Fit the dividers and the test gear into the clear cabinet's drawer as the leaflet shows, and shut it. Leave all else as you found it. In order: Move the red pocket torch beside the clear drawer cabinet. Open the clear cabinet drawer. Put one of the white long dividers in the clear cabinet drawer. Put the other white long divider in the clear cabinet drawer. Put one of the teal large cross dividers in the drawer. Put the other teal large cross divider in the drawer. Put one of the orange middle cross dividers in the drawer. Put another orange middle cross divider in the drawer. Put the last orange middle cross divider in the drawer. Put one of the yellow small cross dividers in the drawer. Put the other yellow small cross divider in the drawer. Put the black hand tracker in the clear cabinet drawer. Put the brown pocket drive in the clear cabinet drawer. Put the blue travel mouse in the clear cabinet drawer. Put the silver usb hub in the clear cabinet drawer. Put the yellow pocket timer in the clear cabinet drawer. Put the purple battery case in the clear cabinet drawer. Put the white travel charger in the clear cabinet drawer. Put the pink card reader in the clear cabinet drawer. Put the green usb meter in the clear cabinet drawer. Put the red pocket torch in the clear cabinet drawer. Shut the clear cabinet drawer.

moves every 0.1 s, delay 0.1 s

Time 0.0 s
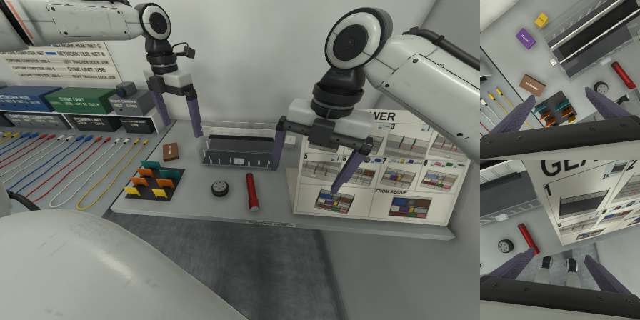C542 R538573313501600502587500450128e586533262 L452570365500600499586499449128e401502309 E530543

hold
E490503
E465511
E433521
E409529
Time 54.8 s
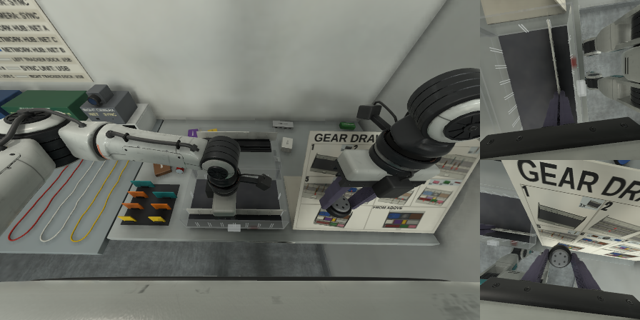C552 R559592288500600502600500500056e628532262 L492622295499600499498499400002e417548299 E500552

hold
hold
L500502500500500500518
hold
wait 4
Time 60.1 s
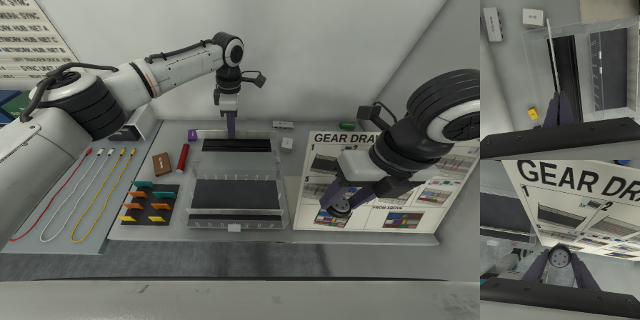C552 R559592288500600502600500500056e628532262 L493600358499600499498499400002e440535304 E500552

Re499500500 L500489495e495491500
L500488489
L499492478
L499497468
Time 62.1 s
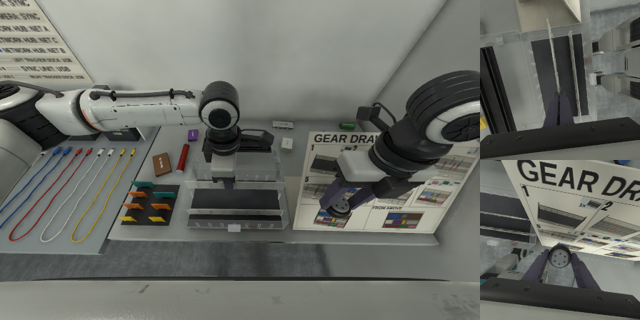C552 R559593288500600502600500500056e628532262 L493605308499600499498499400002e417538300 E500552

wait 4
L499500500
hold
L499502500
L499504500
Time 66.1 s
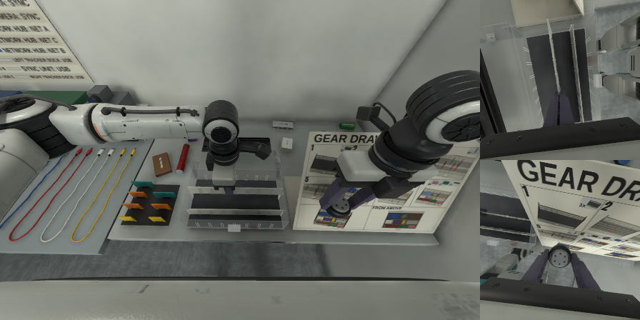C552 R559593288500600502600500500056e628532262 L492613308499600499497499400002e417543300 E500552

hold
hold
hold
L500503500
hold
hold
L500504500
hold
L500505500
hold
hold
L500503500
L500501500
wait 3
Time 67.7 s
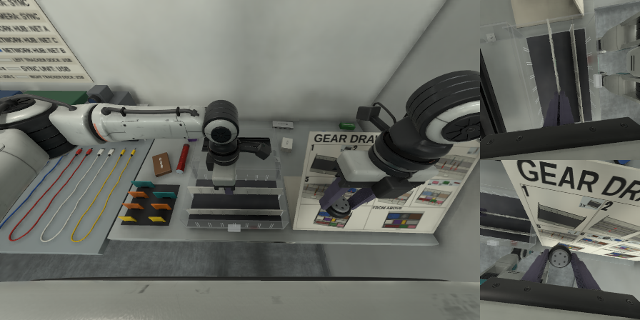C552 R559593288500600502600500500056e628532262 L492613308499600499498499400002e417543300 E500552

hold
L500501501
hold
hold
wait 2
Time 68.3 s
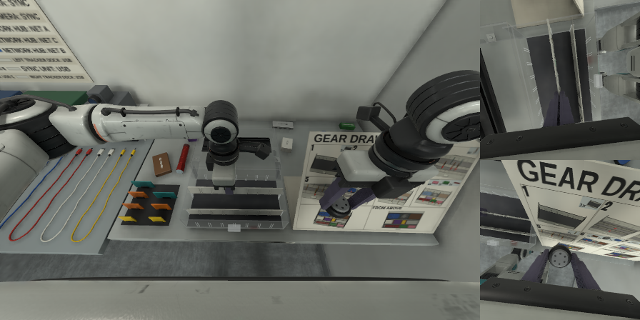C552 R559593288500600502600500500056e628532262 L492613309500600499497499400002e416543300 E500552

L500501501
L500502501
hold
L500501500
hold
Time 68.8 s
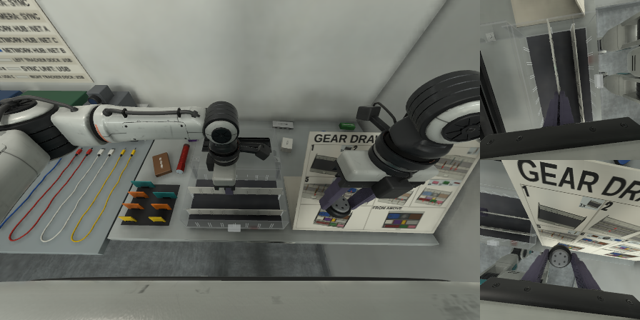C552 R559593288500600502600500500056e628532262 L492614309499600499498499400002e417543300 E500552

hold
L500503500
L500507500
L500508500
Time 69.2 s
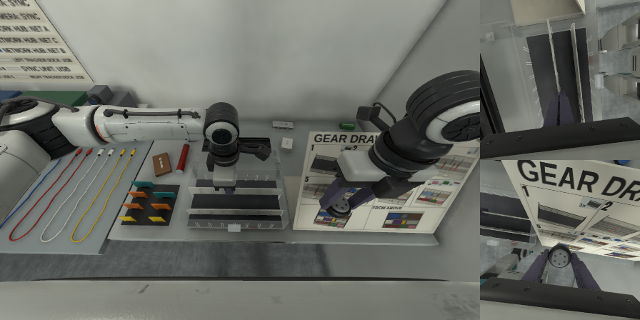C552 R559593288500600502600500500056e628532262 L492615309499600499498499400002e417544300 E500552

L500508499
L499508499
L500508499
L500508500
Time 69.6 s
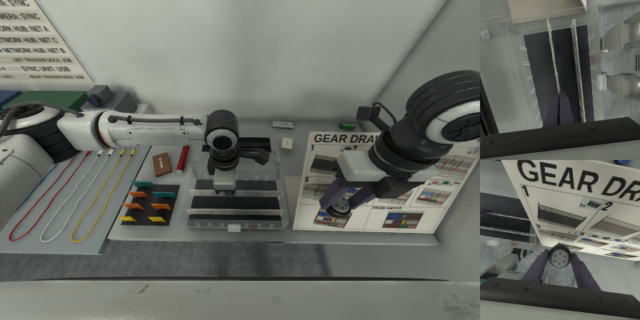C552 R559593288500600502600500500056e628532262 L492618308499600499498499400002e417546300 E500552

L500508500
L500506500
L500505499e501499501
L500504499
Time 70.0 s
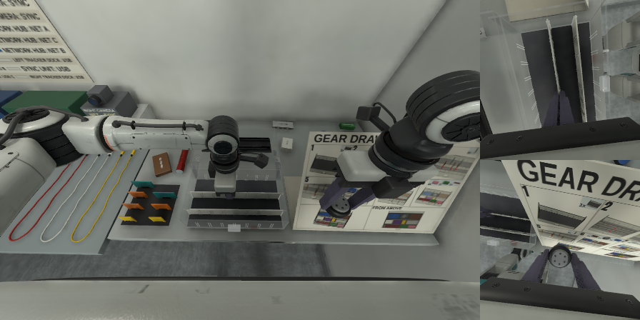C552 R559593288500600502600500500056e628532262 L492621308499600499498499400002e417547299 E500552

L500504500
L500505500
L500507500
hold
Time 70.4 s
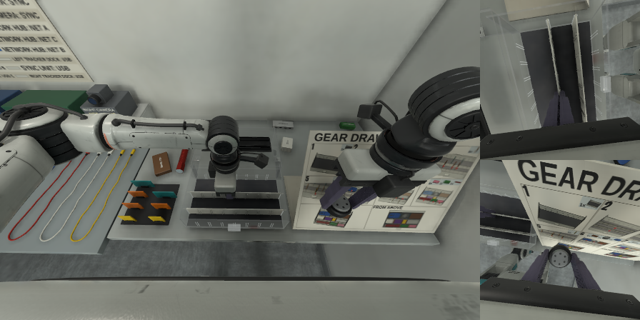C552 R559592288500600502600500500056e628532262 L492621309499600499498499400002e417546300 E500552

hold
L500504500
L500502499500500500516
hold
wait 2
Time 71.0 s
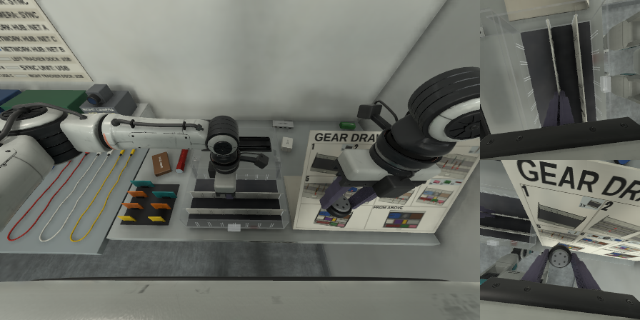C552 R559592288500600502600500500056e628532262 L492621308499600499498499400008e417546299 E500552

hold
hold
L500488500
L499477500
L496474500
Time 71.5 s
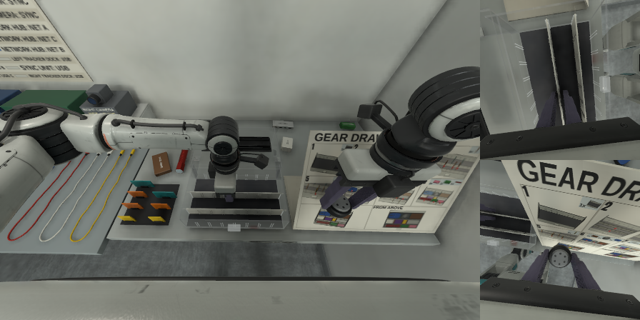C552 R559592288500600502600500500056e628532262 L492620308499600499498499400018e417545300 E500552

L492477500
L484481501
L477485501
L470488501
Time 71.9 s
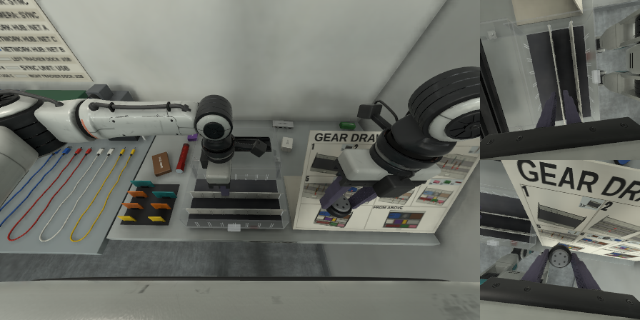C552 R558592288500600502600500500056e628532262 L488609308499600500498500400018e413540299 E500552

L464491501
L460494501e465493481
L458497501
L456499501
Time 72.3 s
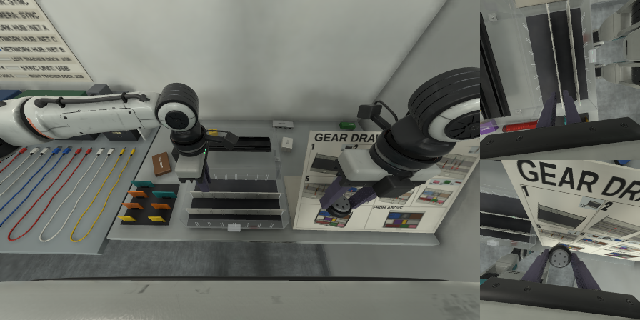C552 R559592288500600502600500500056e628532262 L473605309499600500498500400018e398538292 E500552

L455501501
L455504501
L457507500
L463513500
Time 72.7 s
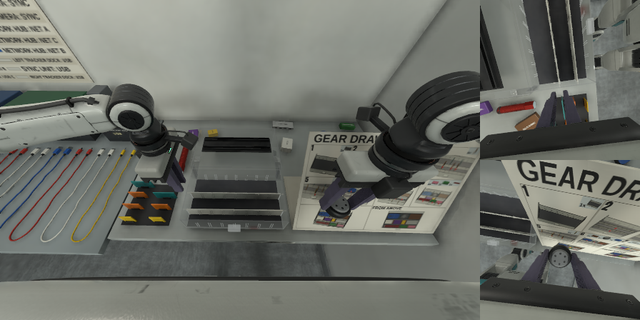C552 R559593288500600502600500500056e628532262 L456606309500600500497500400018e383538279 E500552

L470518500
L479522500
L488524500
L495519500
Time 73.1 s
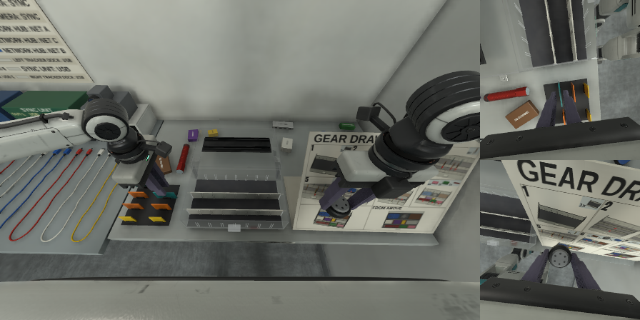C552 R559593288500600502600500500056e628532262 L440614309500600499497499400018e375540269 E500552

L499512500
L501508500
L501508500
L500508500
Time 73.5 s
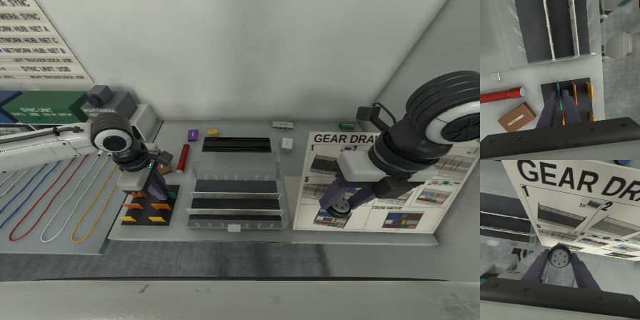C552 R559593288500600502600500500056e628532262 L439620309499600499498499400018e375543269 E500552

L499508500
hold
hold
L501500500500500500482
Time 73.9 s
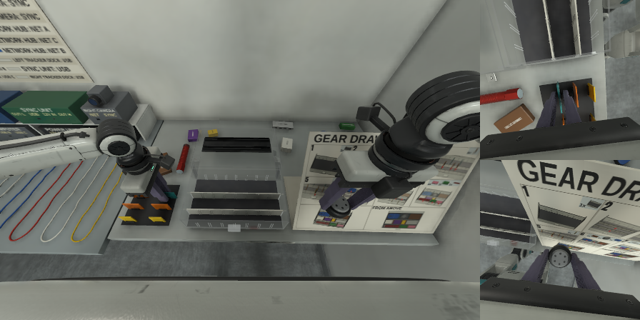C552 R559593288500600502600500500056e628532262 L439623309499600499498499400018e375544269 E500552

hold
L500500500
hold
hold
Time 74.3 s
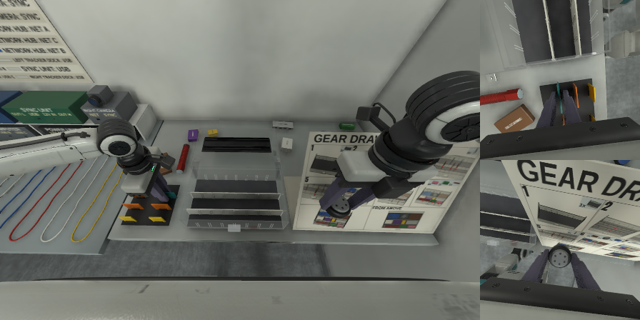C552 R559593288500600502600500500056e628532262 L439623309499600499498499400018e375544269 E500552

hold
hold
hold
L500493500e499494501
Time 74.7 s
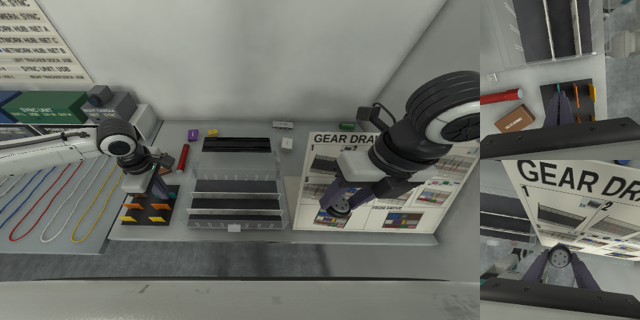C552 R559593288500600502600500500056e628532262 L439623309499600499498499400002e375544269 E500552

L500486500500499500500
L502479500500496500500
L504476500499492500500
L505476501499490500500
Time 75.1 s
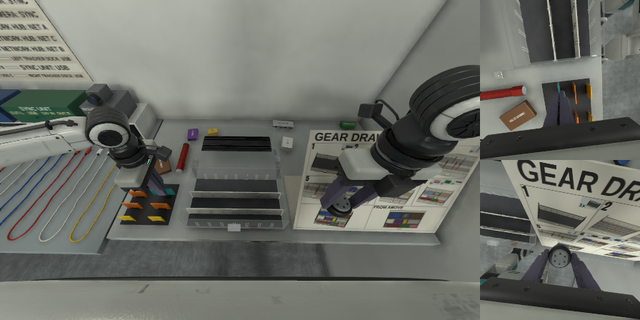C552 R559592288500600502600500500056e628531262 L439615310499600499502499400002e375540269 E500552

L506478501500490500500
L508483501500488500500
L511487502500486500500
L512490503500485500500
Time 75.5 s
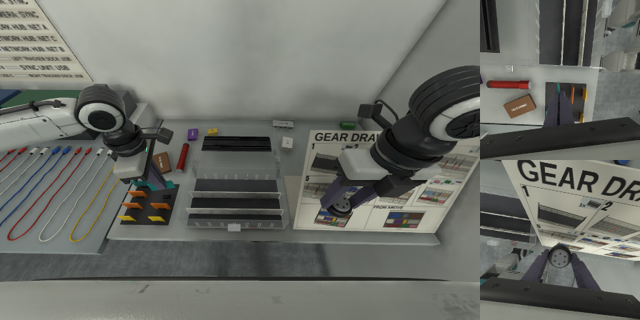C552 R559592288500600502600500500056e628531262 L442606310499600499520499402002e376537271 E500552

L513491502500485500500
L513492502500485500500
L514493503500485500500
L515493503500485500500
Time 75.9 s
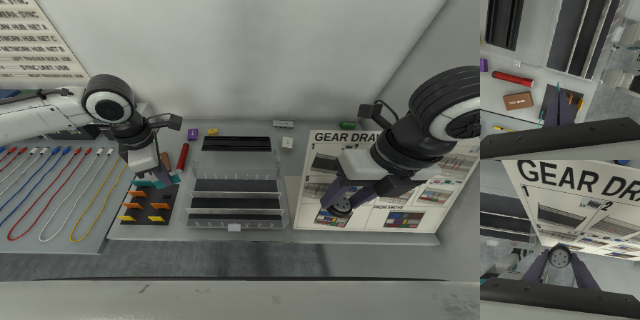C552 R559592288500600502600500500056e628531262 L448602311499600499542499409002e380536276 E500552

L515494503500484500500e509495511
L517496502500484500500
L519498502500483500500
L520500503500483499500
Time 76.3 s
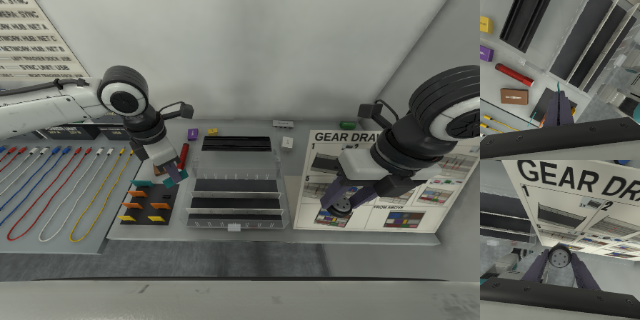C552 R559592288500600502600500500056e628531262 L455600313499600499563499422002e385535282 E500552

L521501503500483499500
L521500503500483500500
L521500503500483500500
L521500503500482499500
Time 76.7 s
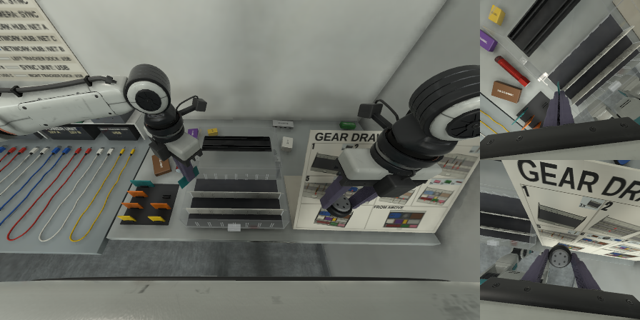C552 R559592288500600502600500500056e628531262 L463600314500600498579499439002e392535288 E500552

L521500504501482499500
L521500504501483500500
L521500503500483500500
L521500502500483500500
